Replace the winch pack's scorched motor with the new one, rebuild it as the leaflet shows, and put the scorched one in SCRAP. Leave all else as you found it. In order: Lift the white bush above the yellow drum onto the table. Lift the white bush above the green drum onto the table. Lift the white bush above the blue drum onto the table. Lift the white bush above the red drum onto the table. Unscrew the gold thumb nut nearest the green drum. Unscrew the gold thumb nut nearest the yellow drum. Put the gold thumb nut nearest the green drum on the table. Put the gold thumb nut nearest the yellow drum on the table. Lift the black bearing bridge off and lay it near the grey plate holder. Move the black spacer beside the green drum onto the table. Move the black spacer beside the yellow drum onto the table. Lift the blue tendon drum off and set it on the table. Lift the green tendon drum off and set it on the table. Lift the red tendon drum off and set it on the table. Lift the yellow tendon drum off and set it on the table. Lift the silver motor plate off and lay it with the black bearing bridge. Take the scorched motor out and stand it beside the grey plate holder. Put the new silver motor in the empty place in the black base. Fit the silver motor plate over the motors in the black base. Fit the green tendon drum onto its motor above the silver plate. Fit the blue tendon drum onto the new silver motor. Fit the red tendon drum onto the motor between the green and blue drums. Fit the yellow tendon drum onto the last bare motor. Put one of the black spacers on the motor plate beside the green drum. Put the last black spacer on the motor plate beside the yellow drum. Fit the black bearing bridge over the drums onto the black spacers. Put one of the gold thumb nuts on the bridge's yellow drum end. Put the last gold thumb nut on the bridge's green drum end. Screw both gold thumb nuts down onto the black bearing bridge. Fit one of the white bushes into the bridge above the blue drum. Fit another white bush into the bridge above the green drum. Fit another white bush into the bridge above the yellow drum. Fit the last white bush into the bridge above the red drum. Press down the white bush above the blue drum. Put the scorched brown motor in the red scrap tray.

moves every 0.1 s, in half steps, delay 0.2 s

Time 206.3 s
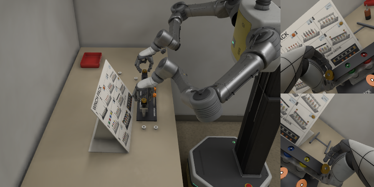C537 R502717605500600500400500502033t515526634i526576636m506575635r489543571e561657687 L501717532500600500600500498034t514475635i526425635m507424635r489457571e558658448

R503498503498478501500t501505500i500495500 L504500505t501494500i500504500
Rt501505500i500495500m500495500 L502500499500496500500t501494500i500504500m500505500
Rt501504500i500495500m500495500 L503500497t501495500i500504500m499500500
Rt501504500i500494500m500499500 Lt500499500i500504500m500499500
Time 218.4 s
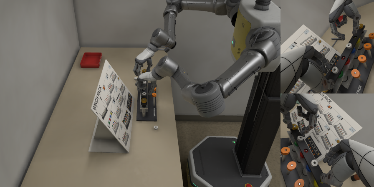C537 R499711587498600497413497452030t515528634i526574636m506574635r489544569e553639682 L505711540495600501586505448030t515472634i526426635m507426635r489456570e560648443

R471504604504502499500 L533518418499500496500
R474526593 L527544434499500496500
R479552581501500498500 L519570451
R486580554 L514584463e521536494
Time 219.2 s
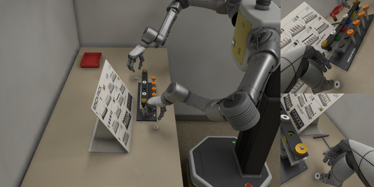C537 R489728623501600500413500451030t515527634i526574636m506574635r489544571e565640696 L515730511499600500586501448030t515472634i526426635m507426635r489457571e581649427

Re499512496 L506506498
L502498499
R502498499
hold
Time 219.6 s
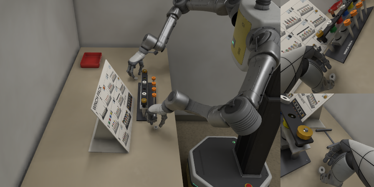C537 R489737625500600500412500452030t515527634i526574636m506574635r489544571e565647695 L517737509500600500585500448030t515472634i526426635m507426635r489457571e583653427

hold
R502510499 L501510502
R501522498t500501500i500497499m500499500 L501522502t500499500m500502500
R501526498t501504500i500494499m500495500 L501528502t501496500i500504500m500505500
R500524500i500495500 L501524502
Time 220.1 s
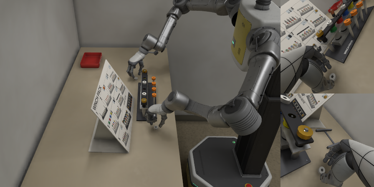C537 R489738625500600500412500452030t515527634i526574636m506574635r489544571e565647695 L516738509500600500586500448030t515472634i526426635m507426635r489457571e583654427

R500514500i500496500m500495500 L500514500t501496500m500505500
Rt500503500i500496500m500495500 Lt500497500i499504500m500505500
R504498501i500495500m500495500 L502498501t500497500i500504500m500505500
Rt500503500m500495500 Lt500497500i500504500m500505500
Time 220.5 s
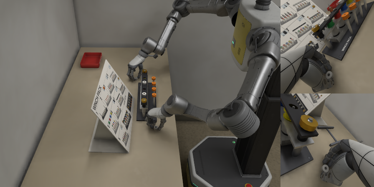C537 R488743624500600500412500452021t515531634i526569635m506569635r489544571e565652693 L516743509500600500586500448022t515469634i526430635m507431635r489457571e583658428

Rt500503500i500496500m500495500 Lt500497500i500504500m500505500
Rt500499500i500495500m501500500 Lt500501500i500504500m500501499
Rt500501500i500499500m500499500 Li500502500m500500499
Rt501507498i499498499m500497498r500500499 Lt501494498i499501499m500503498r500500499
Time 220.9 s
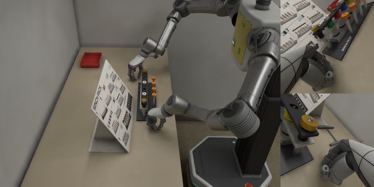C537 R489743624500600500412500452015t516533634i526564635m506564636r489544571e565652694 L516743509500600500586500448016t516467634i526434635m507436636r489457571e583658428

Rt501513496i499497498m500494497r500500497 Lt501487497i499502499m500506498r500500497
Rt501511497 Lt501490498i499502499m500505499
R502496499t501510497i499495498m500495498r500500497 L502496499t501490498i499504499m499506498r500500497
R502486499t501509498r500500497 L502480499t501491498r500500497
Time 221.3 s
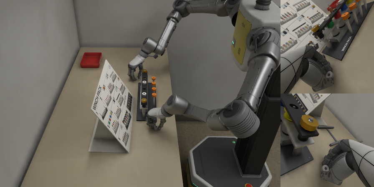C537 R489743624500600500412500452014t516534634i526563635m507564635r489544570e565652694 L516743509500600500586500448014t516466634i526435635m507437635r489456570e583658428

R502470499t501509498r500500497 L501460504t501491498r500500497
R503444497t501509498r500500497 L498430515t500491498r500500497
R504422493 L494408524t500491498r500499497
R507412490t501510497r500501497e491434505 L493398533t500490497r500499497
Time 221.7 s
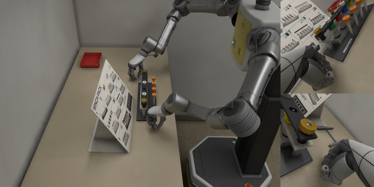C537 R489740624500600500412500452013t516534634i526563635m507564635r489544566e565650694 L516739510500600500586500448014t516466634i525435635m506437635r489456566e583655427

R508410485t501511497m499494498r500501497e492430502 L492400538t500488496i499505498m500506497r500499497e463440510
R510412478t501513497i499494499e491438498 L487418556t501487496i499506498m500507497
R514422467t501513496i498494498m499493497r500501498e488452493 L482440574t500487496r500499498
R522448446t501513496i498493498m500493497e481474483 L476466592t500489497i500505499
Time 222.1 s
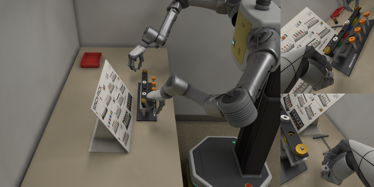C537 R490722622500600500412499452013t516534634i526563635m507564635r489545562e565636696 L514718516500600500586501448013t516465634i525435635m506437635r489455563e577643428

R529474427t501513496r500502499 L473488601t500491498i500504499m500505498r500499499
R533490418t501513496 L471498604t500491498r500499499
R536498415t501513496 L473500603t500489497i499505498m500506497
R536500415t501513496 L475496603t500487496m500507497e434524589
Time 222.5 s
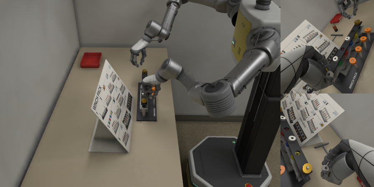C537 R494711611500600500412500452012t516535634i525563635m506563635r489546560e562630694 L509710535500600500586500448013t516465634i526435635m506437635r489454561e562644440

R534504422t501513496 L478500598t500486496i499505498e444522587
R523518448t501513496 L484518569t500487496e465526566
R510530476t501513496 L491532536t500487496e486530537
R506524492t501513496 L499526513t500487496
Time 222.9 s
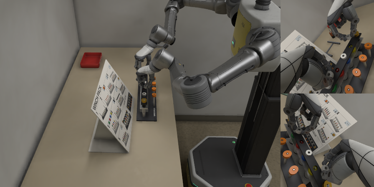C537 R501711593500600500412500452012t516535634i525563635m507563635r489547560e555636685 L503711557501600500586499448013t516465634i526435635m507438635r489454560e548650458

Rt500513496 Lt500487496
Rt500513496 Lt500487496m499508497
Rt500513496 Lt500487496
R501498502498500501500t500513496 Lt499489497i499504499m500507497
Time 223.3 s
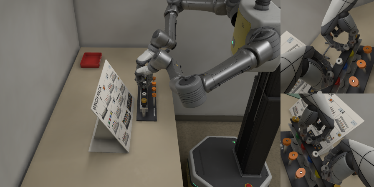C537 R502716590500600500412500452012t516535634i525563635m507563635r489547560e554641683 L501716562500600500586500448013t516465634i526435635m507437635r489454560e546654463

R499502504487500498500t500513496 L501502496508500498500t499492497i499503499m500506497
R500506506476502494500t500513496 L500506492515500496500t499492497
R500506508470502490500t500513496e527518528 L499508490520500490500t499491497i499504499
R498504509472500489500t500513496e521506523 L499506490523500487500t499490497
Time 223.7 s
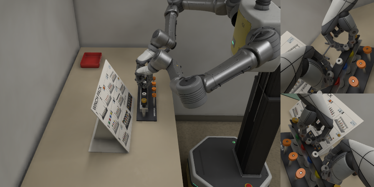C537 R502716590501600496412499452012t516535634i525563635m507563635r489547560e555642685 L501716562501600502585501448013t516465634i526435635m507438635r489454560e547655462

R496502509483500492500t500513496 L497504490516500491500t499489497
R500502506495500497500t500513496 L495500491t499487497i499505499m500506497
R502500499510500506500t500510497i499494498m500494498 L502500499490498507500t499487497m500507497
R505502495522500512500t499508498i499495498m500495498 L505500505477498513500t499490497m500506497
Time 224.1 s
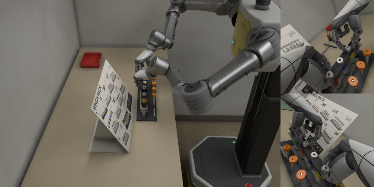C537 R502717591508597478412496453012t516535634i525563635m507563635r489547560e560644690 L501718561508598516586502448013t516466634i526435635m506438635r489454560e551657457

R506502492527500515500t499508498 L506500507475500515500t499489497i499506498m500507497
R506502492525500514500t499510497i499494498m500494497 L506500507477500515500t499488496m500508496
R505500495515500508500t500512497 L505500505486500508500t499492498i499504499m500506498
Rt500513496i499493498m500493497 Lt499492498
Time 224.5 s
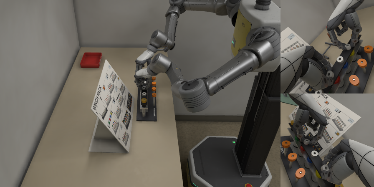C537 R502718590501600490412496452013t516534634i526563635m507563636r489547560e557644687 L501718561500600504586502449013t516465634i526435635m507438635r489454560e549657461

Rt500513496 L502498499498500501500t499492498
Rt500511497m499494497 Lt499491498m499506497
Rt499510497i498495498 Lt499491498
Rt500508498i499496499m500496498 Lt499493498i499503499m500504498
